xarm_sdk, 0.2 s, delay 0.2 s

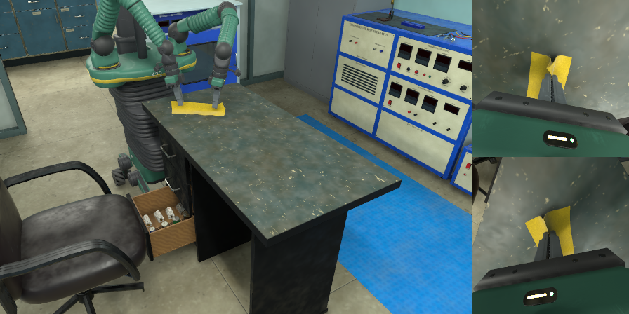R 401 34 640, 12 13 -98, -75 67 0, 3. L 513 159 641, -11 -13 -99, 75 -66 0, 2. Base. Camera 1894 -593 1370, -71 45 -55, 53 85 0
right.set_servo_cartesian([400.7, 34.3, 640.3, -179.7, 10.3, -131.6])
right.set_gripper_position(20)
left.set_servo_cartesian([512.7, 159.3, 640.7, 179.9, 9.9, 48.4])
left.set_gripper_position(19)
base.move(0.0, 0.0, 0.0)

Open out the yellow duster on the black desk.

right.set_servo_cartesian([400.4, 34.4, 647.3, -179.8, 10.2, -131.7])
right.set_gripper_position(39)
left.set_servo_cartesian([512.5, 159.8, 648.1, 180.0, 10.0, 48.4])
left.set_gripper_position(0)
